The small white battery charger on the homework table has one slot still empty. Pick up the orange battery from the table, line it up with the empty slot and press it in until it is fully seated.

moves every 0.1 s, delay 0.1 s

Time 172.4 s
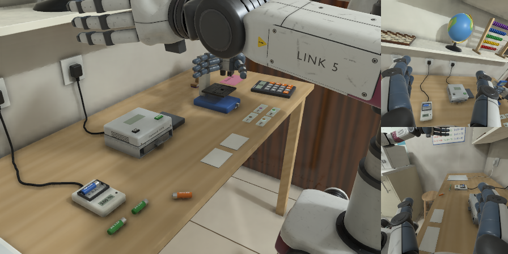C528 R521582492458507409409499542126t500425645i523574647m500574647r477574647e605526555 L471522390432507573572486568126t500576645i523426647m500426647r477426647e572527297

hold
Li500498499r500498499
Li500490495r500490495
Li500486493r500486493
Li500480489r500480489
Li500485491r500485491
Li500487491r500487491
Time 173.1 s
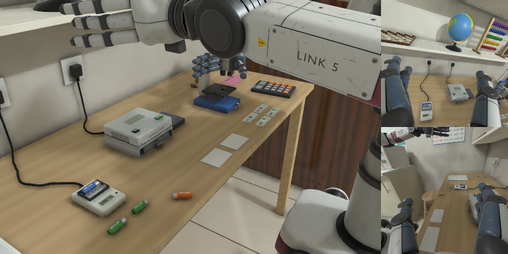C528 R521582492458507409409499542126t500425645i523574647m500574647r477574647e605526555 L471522390432507573572486568126t500576645i523406636m500426647r477406636e572527297

Li500491493r500491493
hold
Lt500499500m500501500
L501507501497501499500t500491500m500509500
L504517503493504498500t500488500m500512500
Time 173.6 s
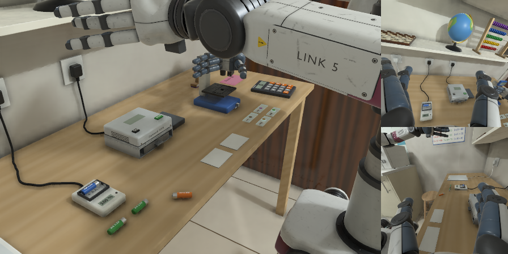C528 R521582492458507409409499542126t500425645i523574647m500574647r477574647e605526555 L471523391433509573572486568126t500573645i523398630m500429647r477398630e572527297

L507528505488506496500t500489500m500511500
L508537507484508495500t500491499m500511499
L510542508482509495500t500493500m500511500
L510542508481509494500t500494500m500511500
L510543508481509494500t500494500m500512500
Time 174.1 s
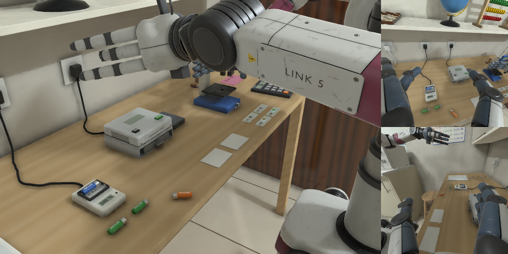C528 R521582492458507409409499542126t500425645i523574647m500574647r477574647e605526555 L476543394445535576581498559094t500559646i523398630m500448647r477398630e568528298

L510543509481509494500t500493499m500511500
L511543509481509494500t500492499m500505500
L511542509481509494500t500492499m500504500
L510543509481508494500t500491500
L510543509481508494500t500501500
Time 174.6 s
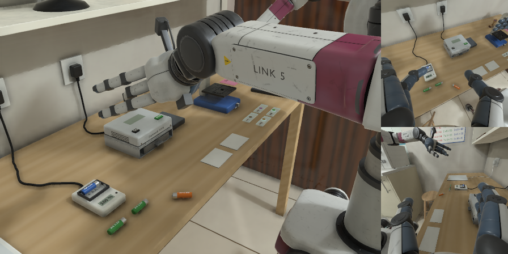C528 R521582492458507409409499542126t500425645i523574647m500574647r477574647e605526555 L482567399462564566589508544074t500549645i523398630m500458647r477398630e557524300

L510543509481509494500t500494500i500501500m500514498r500501500
L510543509481509495500t500498500i500499499m500501500r500499499
L509543509481509495500t500496500
L509543509481509494500t500496500
L509543509482508494500i500496497r500496497
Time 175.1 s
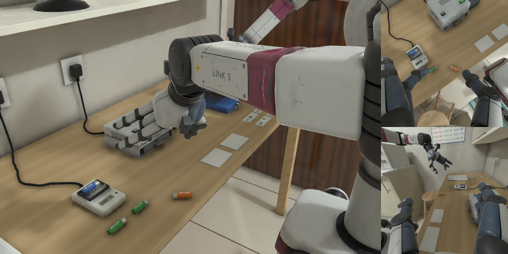C528 R521582492458507409409499542126t500425645i523574647m500574647r477574647e605526555 L488591403479587545596510525067t500545645i523400631m500460647r477400631e538527308

L508543508482508494500
L508543508481509495500i500498498r500498498
L507543508481509495500
L506538507483508495500
L505530505487506496500
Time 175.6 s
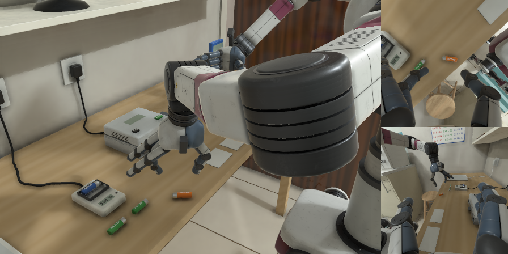C528 R521582492458507409409499542126t500425645i523574647m500574647r477574647e605526555 L492612406492598519599506508066t500543645i523397629m500460647r477397629e522534320

L503518503492504498500
L502507501
L500501500499500500500
hold
L500500500
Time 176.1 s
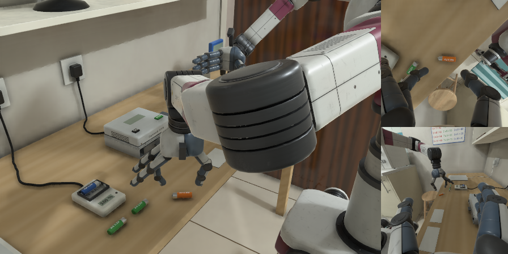C528 R521582492458507409409499542126t500425645i523574647m500574647r477574647e605526555 L493618407496600509600504503066t500543645i523397629m500460647r477397629e516538328

L501505503
L501512508
L500519510
L500522508
L501519504e497511507
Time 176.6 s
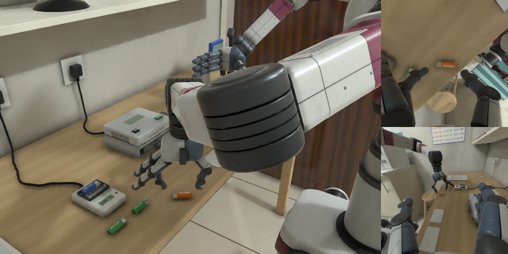C528 R521582492458507409409499542126t500425645i523574647m500574647r477574647e605526555 L493626410496600509600504503066t500543645i523397629m500460647r477397629e513541332

L501514501
L500508501
hold
L500501500
hold
Lm500501500
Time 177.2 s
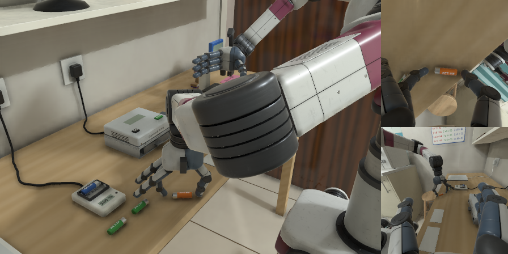C528 R521582492458507409409499542126t500425645i523574647m500574647r477574647e605526555 L493630411496599509600504503066t500543645i523397629m500460647r477397629e513544333

Lt500491500m500509500
Lt500488500m500512500
Lt500488500m500511500
Lt500498500i500501501m500504500r500501501
Lt500495499i500505504m500508498r500505504
Li500506505m500509498r500506505
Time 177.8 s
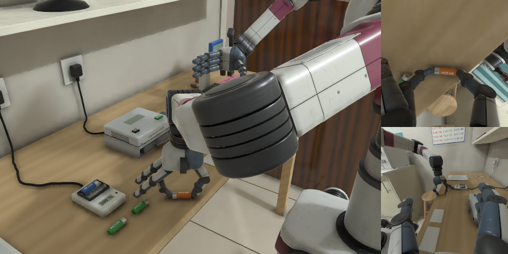C528 R521582492458507409409499542126t500425645i523574647m500574647r477574647e605526555 L493630411496599509600504503046t500534645i523398630m500470647r477398630e513544333

Lt500494499i500506505m500509498r500506505
Lt500494499i500506505r500506505
Li500506505r500506505
Li500507505r500507505
hold
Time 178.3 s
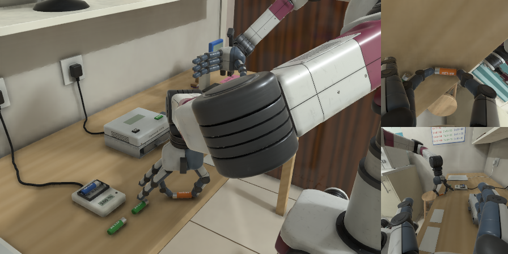C528 R521582492458507409409499542126t500425645i523574647m500574647r477574647e605526555 L493630411496599509600504503045t500533645i523408638m500471646r477408638e513544333

L500496500
L500489500i500503501r500503502
L497482500500497500500
L494478500502493500500i500504502r500503501
L489478499504487501500i500505503r500501500
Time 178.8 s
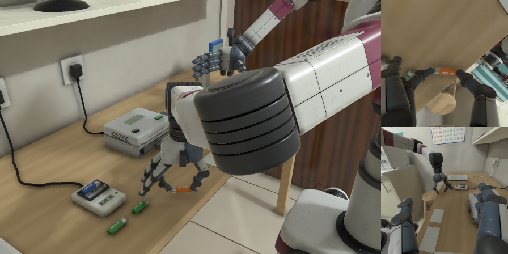C528 R521582492458507409409499542126t500425645i523574647m500574647r477574647e605526555 L492624411495599509600504506045t500533645i523413640m500471646r477412641e513542332

L482480498505482501500r500501501
L474484498506480501500r500504502
L466489498506480502500r500503501
L460492498506480503500r500500499
L455495498505479503500r500501500
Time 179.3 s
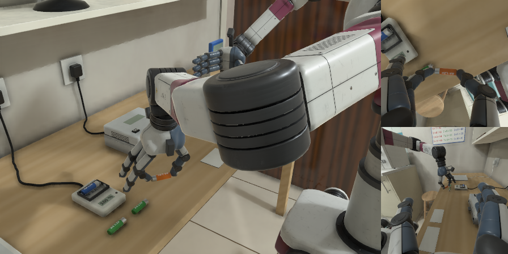C528 R521582492458507409409499542126t500425645i523574647m500574647r477574647e605526555 L477615410487598517590504543045t500533645i523418643m500471646r477417642e515538329

L451498498505479504500
L449500498505479504500e493507511
L450502498505480505500
L454504497504480505500
L463504498503482505500
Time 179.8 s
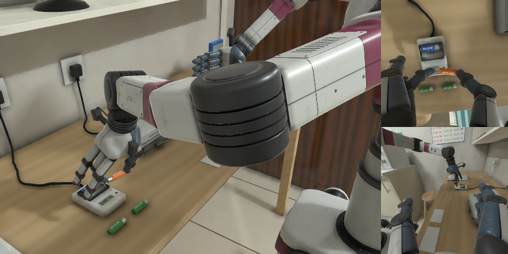C528 R521582492458507409409499542126t500425645i523574647m500574647r477574647e605526555 L450615409475595519568504574045t500533645i523418643m500471646r477417643e511541336

L474505499502486505500
L485503499501492504500
L494502500501497502500
hold
hold
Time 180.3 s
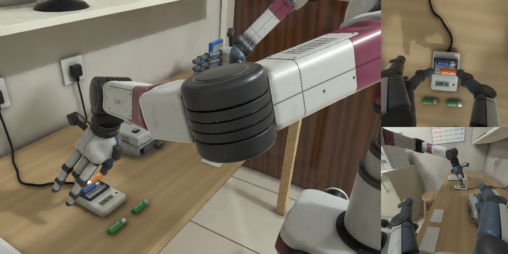C528 R521582492458507409409499542126t500425645i523574647m500574647r477574647e605526555 L443617409468593517557504582045t500533645i523418643m500471646r477418643e509542338

L501501499
L502506499
L502511499
L502512499
L501510499
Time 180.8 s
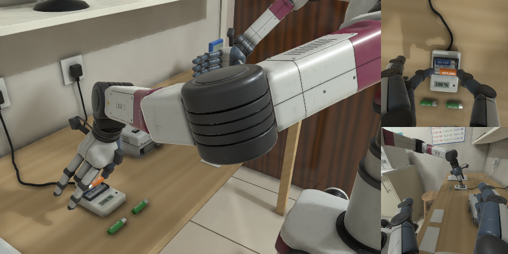C528 R521582492458507409409499542126t500425645i523574647m500574647r477574647e605526555 L443621408468593517557505582045t500533645i523418643m500471646r477418643e509543338

L500506500
L500503500t500495499m500506499
L500502500t500498500m500502500
Lt500501500m500499500
L500501500t500502500m500498500
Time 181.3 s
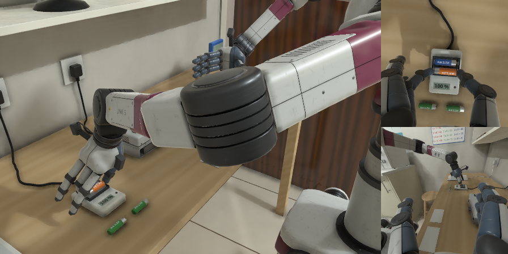C528 R521582492458507409409499542126t500425645i523574647m500574647r477574647e605526555 L443623408468593517557505582047t500534645i523418643m500469647r477418643e509544339

Lt500504500m500497500
Lt500503500
Lt500501500i500494497m500498500r500494497
Li500487492m500498500r500489493
L500499500i500487491r500487492
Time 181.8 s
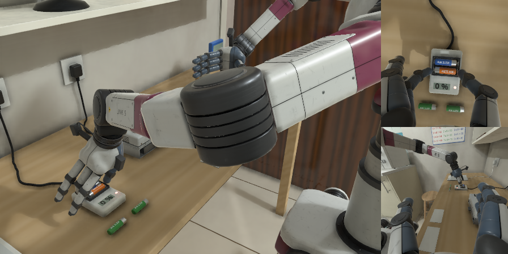C528 R521582492458507409409499542126t500425645i523574647m500574647r477574647e605526555 L443623408468593517557505582052t500536645i523412640m500467647r477413640e509544339

L500493500502500498500i500489492r500489492
L501487501503500497500i500491493r500491494
L503489505503500498500i500493495r500493495
L507495511
L510500517500500500500i500498498e498505505
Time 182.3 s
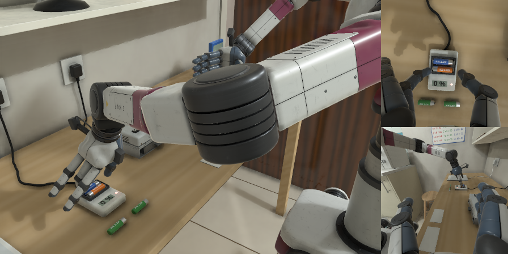C528 R521582492458507409409499542126t500425645i523574647m500574647r477574647e605526555 L445619411470593521557500582053t500536645i523398630m500466647r477398630e509543338

L511503518r500499499e497507507
L507506511i500498498
L502507504
L500507501
L500506500
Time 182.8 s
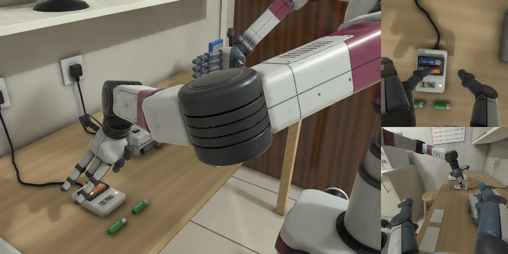C528 R521582492458507409409499542126t500425645i523574647m500574647r477574647e605526555 L448621416470593520557500582053t500536645i523399631m500466646r477398630e508545341

Li500497497
hold
hold
L501496500
L501488500t500504500m500495501
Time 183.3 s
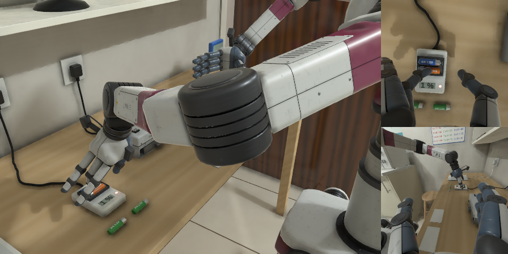C528 R521582492458507409409499542126t500425645i523574647m500574647r477574647e605526555 L448621416470593520557501582053t500536645i523399631m500465646r477398630e508545341

L501479499t500513500m500487500
L503474498t500521500m500480500
L508470494t500523500m500475500
L513466491t500517500
L519466487t500514499
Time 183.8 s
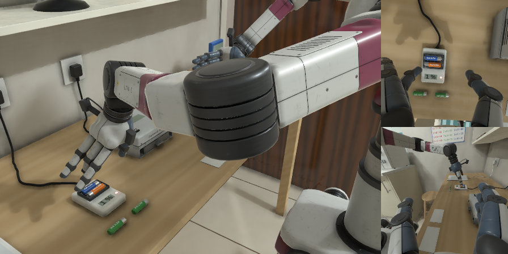C528 R521582492458507409409499542126t500425645i523574647m500574647r477574647e605526555 L451607413470593520557500582102t500559646i523399631m500439647r477398630e511539335

L522469486
L520475487
L516481489t500502500
L509490494
L503497498
